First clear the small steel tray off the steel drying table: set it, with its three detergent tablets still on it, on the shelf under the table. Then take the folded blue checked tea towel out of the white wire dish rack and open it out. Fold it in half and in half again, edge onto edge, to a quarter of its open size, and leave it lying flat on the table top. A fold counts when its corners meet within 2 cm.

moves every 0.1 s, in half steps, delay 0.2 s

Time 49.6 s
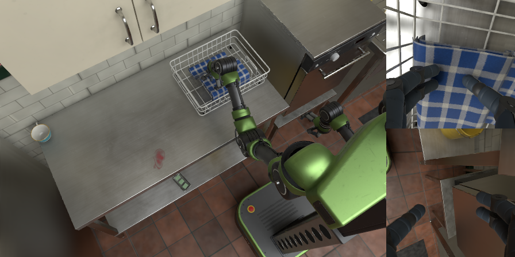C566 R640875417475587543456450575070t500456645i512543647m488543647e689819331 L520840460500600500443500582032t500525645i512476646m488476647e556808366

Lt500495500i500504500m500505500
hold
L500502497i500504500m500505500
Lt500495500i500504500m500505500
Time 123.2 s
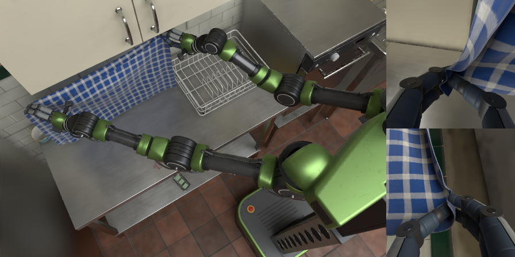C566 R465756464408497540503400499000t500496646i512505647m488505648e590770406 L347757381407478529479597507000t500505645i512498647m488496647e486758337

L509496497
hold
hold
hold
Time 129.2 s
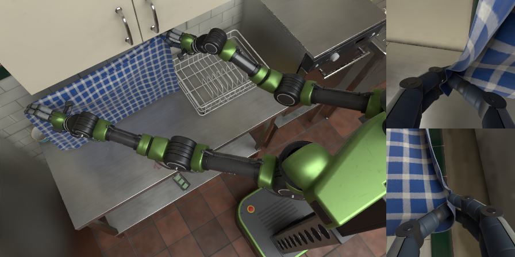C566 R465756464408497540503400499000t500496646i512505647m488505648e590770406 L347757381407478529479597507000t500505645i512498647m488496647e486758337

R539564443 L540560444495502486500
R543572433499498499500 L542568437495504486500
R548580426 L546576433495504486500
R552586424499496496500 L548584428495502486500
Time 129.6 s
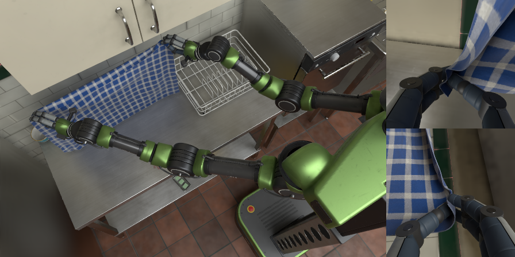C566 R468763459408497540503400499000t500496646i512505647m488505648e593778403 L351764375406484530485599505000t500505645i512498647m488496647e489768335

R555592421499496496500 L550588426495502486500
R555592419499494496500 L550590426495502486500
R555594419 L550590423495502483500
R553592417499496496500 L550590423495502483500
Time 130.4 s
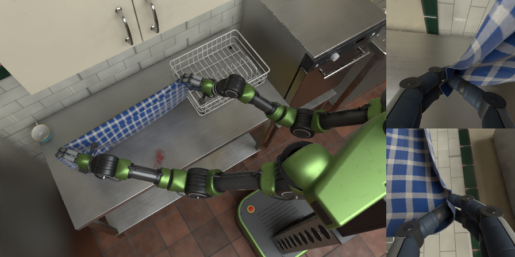C566 R485794432406502535498400501000t500496646i512505647m488505648e612807387 L366795350406503534503600499000t500504645i512498647m488496647e501794321

R555594419 L549590424496502487500
R555592419 L549590424497504489500
R553594417499496499500 L549590424496504490500
R553594417 L549592424496504490500
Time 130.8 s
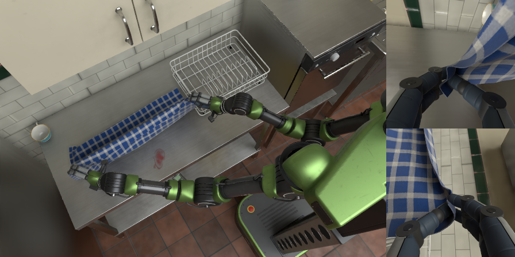C566 R494811418406505532495400501000t500496646i512505647m488505648e624817379 L374811337407511535510599495000t500504645i512497647m488496647e509803315

R553594417500494497500 L549592424494502489500
R553594420 L548592423496502487500
R553594417500494497500 L549592424496502487500
R553592420499494499500 L548590426496504487500
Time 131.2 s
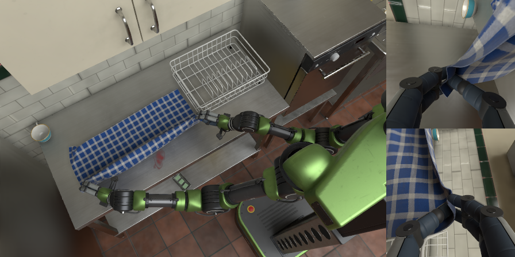C566 R502827404405506530494400502000t500496646i512505647m488505648e637823373 L382827324409517536516598493000t500504645i512497647m488496647e516809309

R549586424499494499500 L546586430494502489500
R545580431500496500500 L540576435496502490500
R540574438501496501500 L536572442497502491500
R537568444501496504500 L533564448496504493500
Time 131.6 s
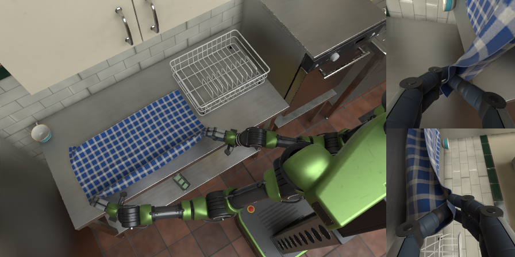C566 R511842390404507527493400502000t500496646i512505647m488505648e648827369 L390843312411525537523597490000t500504645i512497647m488496647e521812304

R536566448501496504500 L530566451496502493500
R533566451500496506500 L529562455497500494500
R527560462500498506500 L523556464499500496500
R520554472500498506500 L519550473500502497500
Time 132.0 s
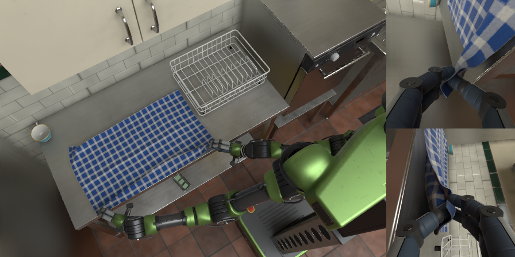C566 R517854381403505526495400501000t500496646i512505647m488505648e655828367 L395855303412529538527596488000t500504645i512497647m488496647e524814301

R513548482501500507500 L513544482499502499500
R510544487 L510538487
R507530493501500504500 L507526493
R504514496
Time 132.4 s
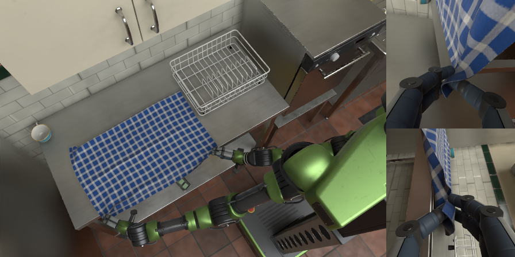C566 R520864376403501525499400500000t500496646i512505647m488505648e658828366 L397864299413531539528595487000t500504645i512497647m488496647e524814299

hold
hold
hold
hold
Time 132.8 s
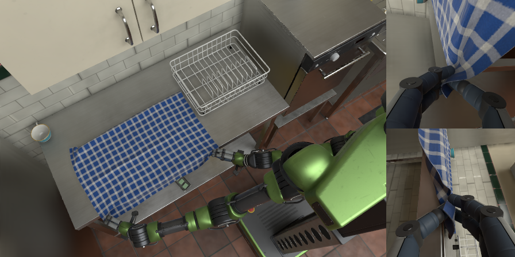C566 R520867376403500525500400500000t500496646i512505647m488505648e658828366 L398867298413531539528595487000t500504645i512497647m488496647e524814299

hold
hold
hold
hold
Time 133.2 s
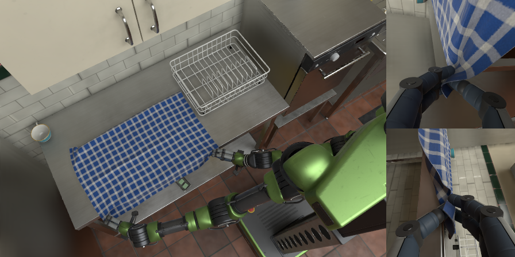C566 R520867376403500525500400500000t500496646i512505647m488505648e658828366 L398867298413531539528595487000t500504645i512497647m488496647e524814299

hold
Rt500521488i500482491m500482491 L503478511490506507500
Rt500508494i500494495m500494495 L501456524479512512500
Rt500487499i500513499m500512499 L501432538470516518500
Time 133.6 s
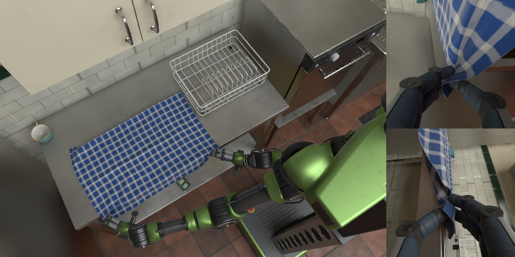C566 R520867376403500525500400500000t500496646i512505647m488505648e658828366 L398867298413531539528595487000t500504645i512497647m488496647e524814299

Rt500481500i500518499m500518499 L499418545467518521500
Rt500474501i500523500m500524500 L501410550467516521500
Rt500483501i500516500m500516500 L499408554466516522500
Rt500492500i500508500m500508500 L502404557466518525500
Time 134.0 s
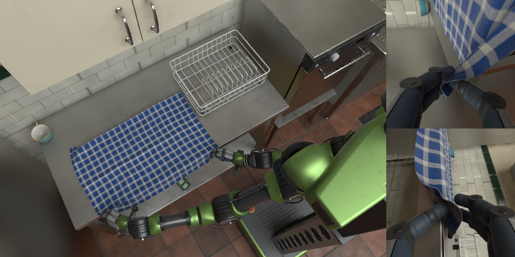C566 R520867376403500525500400500017t500483645i512517646m488517646e658828366 L398856304414529542517594469000t500504645i512497647m488496647e527816302

L505402562466520525500
L510402568464520526500
R506498500 L516406574464520526500
R521502496 L523414578464520526500
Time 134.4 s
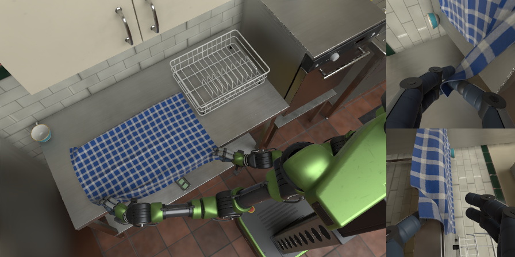C566 R520867376403500525500400500040t500471645i512528646m488528646e658828366 L397840314415527545500586450000t500504645i512498647m488496647e530818306

R538506491 L529420581464520524500
R552508488501498504500 L534430581464518524500
R558508488501498507500 L537436581464518524500
R559508492501498510500 L543442584464518524500
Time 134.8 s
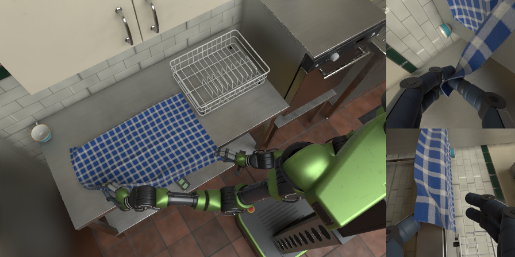C566 R523868375403500525500400500040t500471645i512528646m488528646e660828366 L401826328417525549482573434000t500504645i512498647m488496647e534820311

R559510495500498508500 L548446590466520525500
R566510499501498507500 L553444597467522524500
R575512505501496507500 L558446603466522525500
R583510508501496507500 L559442607466522528500
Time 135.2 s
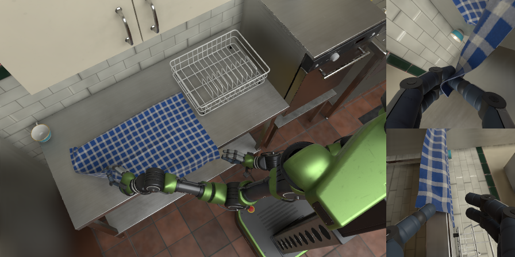C566 R533869374403496524504400500040t500471645i512528646m488528646e669829367 L408816343419524553466554423000t500504645i512498647m488496647e539822315

R585510510501498507500 L562446607467520529500
R585510510503498506500 L562450604468520531500
R583510511503498506500 L564460600468518531500
R576510509503496506500 L570472594470518529500
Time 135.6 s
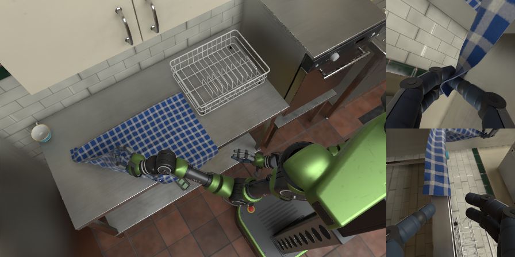C566 R546871375403492522508400499040t500471645i512528646m488528646e681828368 L418807361422523558449531420000t500504645i512498647m488496647e545824319

R566508508501496507500 L575484591470516529500
R545506503 L585500587470518526500
L594514587470518526500
L599532582470520524500
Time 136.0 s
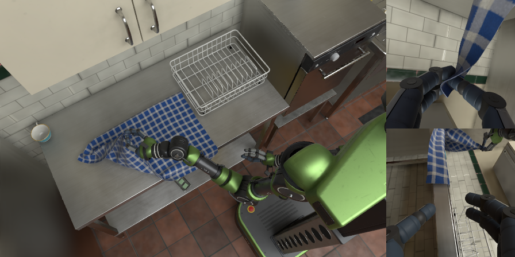C566 R559873376403489520511401498040t500471645i512528646m488528646e692826368 L429803377424521562438507422000t500504645i512498647m488496647e551826321

L604546575471520522500
L604556566470520521500
L604562561470520521500
L605566556471522522500
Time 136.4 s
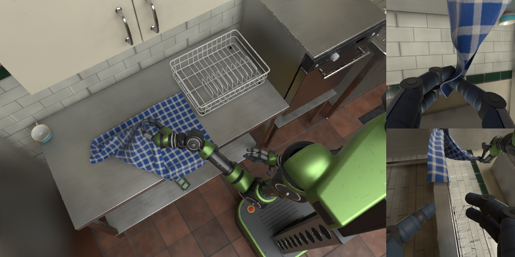C566 R560873377403488519512401498040t500471645i512528646m488528646e695825368 L446809391428523566431485430000t500504645i512498647m488496647e562828319

L607568552473524521500
L607572541474524519500
L609574528476522518500
L607576510477520520500
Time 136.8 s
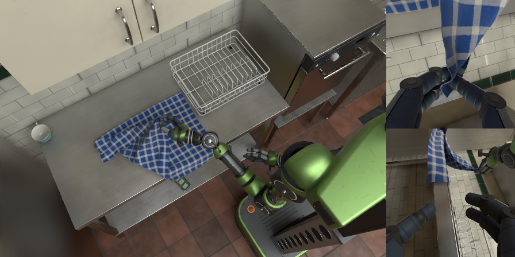C566 R560873376403488519512401498040t500471645i512528646m488528646e695825368 L464820401434526570426465443000t500504645i512498647m488496647e572829312

L605574493479518518500
L598572474481518518500
L595570460483516517500
L590570446484514515500
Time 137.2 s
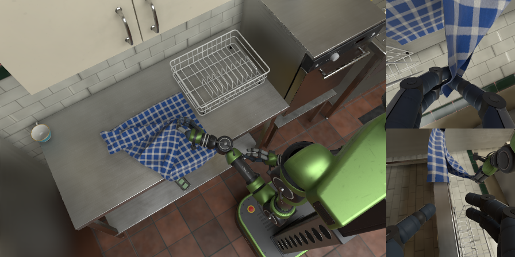C566 R560873377403488519512401498040t500471645i512528646m488528646e694825368 L481833403439529573425450457000t500504645i512498647m488496647e580828302

L587568437486512514500
L583566433486512514500
L581564432487512513500
L580564430487514513500
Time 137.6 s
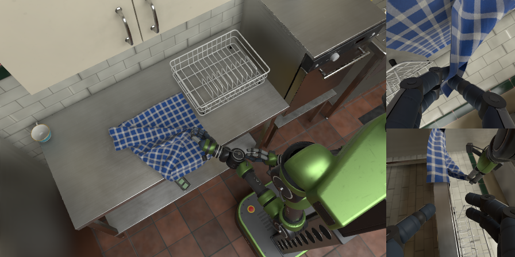C566 R560873376403488519512401498040t500471645i512528646m488528646e694825368 L497845394442530575427440468000t500504645i512498647m488496647e589825289

L579564432489516511500
L569556441491516511500
L554544453494514511500
L534528472497510508500
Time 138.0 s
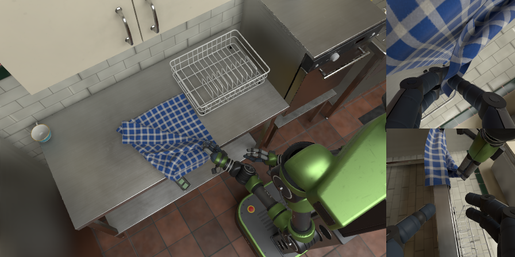C566 R560873376403488519512401498040t500471645i512528646m488528646e694825368 L510856382446532578429433478000t500504645i512498647m488496647e596820277

hold
hold
L500500500
hold
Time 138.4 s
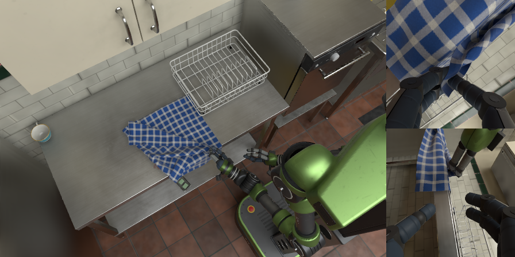C566 R560873376403488519512401498040t500471645i512528646m488528646e694825368 L516861378448531580431429483000t500504645i512498647m488496647e599817272

hold
hold
hold
R499500501 L497500500
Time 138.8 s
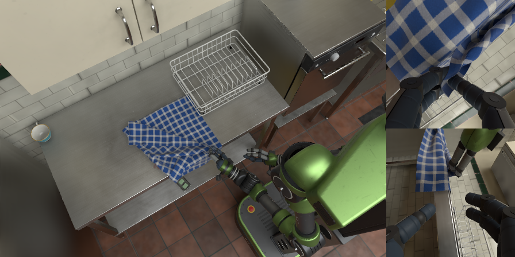C566 R560873376403488519512401498040t500471645i512528646m488528646e694825368 L516861378449531580431429483000t500504645i512498647m488496647e599817272

hold
hold
hold
hold
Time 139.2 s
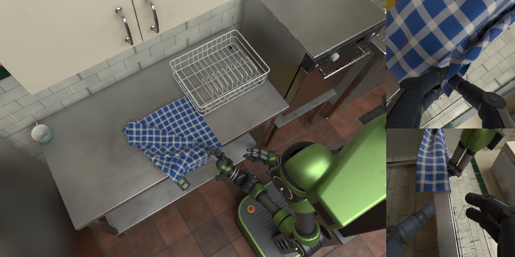C566 R560873377403488519512401498040t500471645i512528646m488528646e694825368 L515861378449531580431429483000t500504645i512498647m488496647e600817273

hold
hold
L500496500499498499500t500480488i500515491m500517491
L500494500496496499500t500491493i500505495m500507495
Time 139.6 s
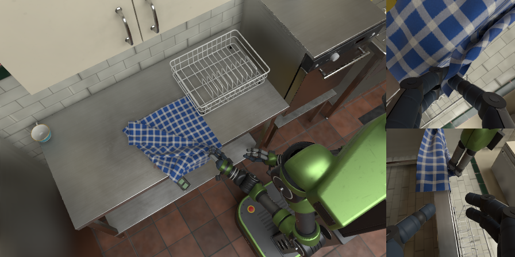C566 R560873377403488519512401498040t500471645i512528646m488528646e694825368 L515861378449531580431429483000t500504645i512498647m488496647e600817273

L500490500494494497500t500510499i500488499m500490499
L500490500493494496500t500520501i500477501m500483500
L501490499493494493500t500524502i500476501m500478501
L500490497493494493500t500516501i500484501m500484501
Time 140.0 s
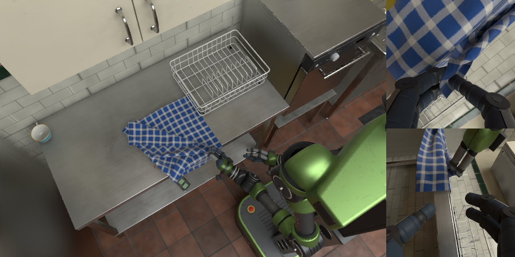C566 R560873377403488519512401498040t500471645i512528646m488528646e694825368 L515860378447533578431430483000t500508644i512493645m488492645e599817272

R500500500 L500490497493494490500t500506500i500494500m500492500
L500490497494494489500
L501492499495494486500
L501490499496494484500
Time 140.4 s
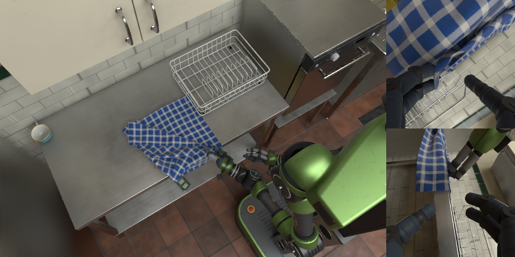C566 R560873377403488519512401498040t500471645i512528646m488528646e694825368 L515858377446539575428432484037t500528646i512474647m488474646e597816269

L506480494499494482500
R499498499499502501500 L507466490502494479500
R496492499489506500500 L507448485507492479500
R492486497476510498500 L503440483510488479500
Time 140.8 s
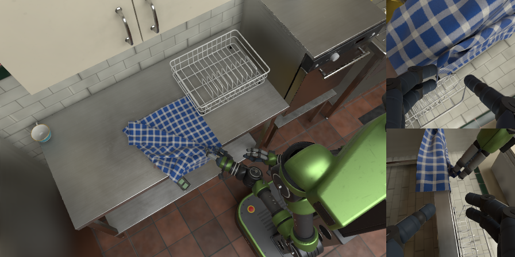C566 R560873377403488519512401498040t500471645i512528646m488528646e694825368 L515856377448546572422439482037t500527646i512474647m488474646e596815268

R486478497466512497500 L490442487512484478500
R482474496462512498500 L475450497513480476500
R479472495460510500500 L455456505517476475500
R479470495459510501500 L436458512520472475500
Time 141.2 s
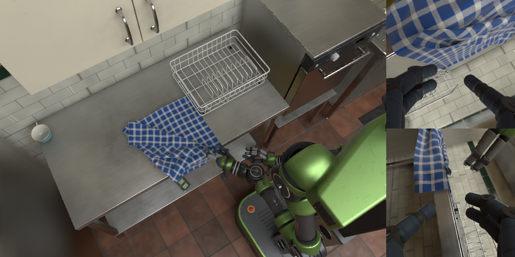C566 R558871376404492526511401511040t500471645i512528646m488528646e694825368 L515847374449549571417451473037t500527646i512474647m488474646e598813264

R477472494456510501500 L423456516522470473500
R476470495455510502500 L416454517523468475500
R473472495455510502500 L411452514524468473500
R473474495455510502500 L407452510526470475500
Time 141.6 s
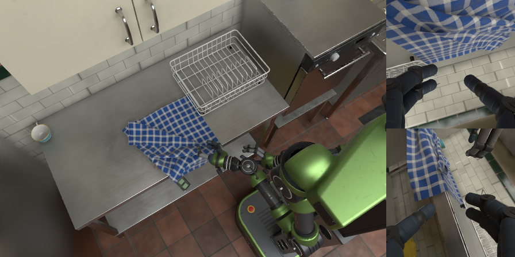C566 R555866376406499534513407534040t500471645i512528646m488528646e692826369 L504840376445548568416468455037t500527646i512474647m488474646e598817273

R472476494455510502500 L404456499526470475500
R469478494453512504500 L407464490524470473500
R469478494453512504500 L418472482526472472500
R469482494453512504500 L431480478524474471500
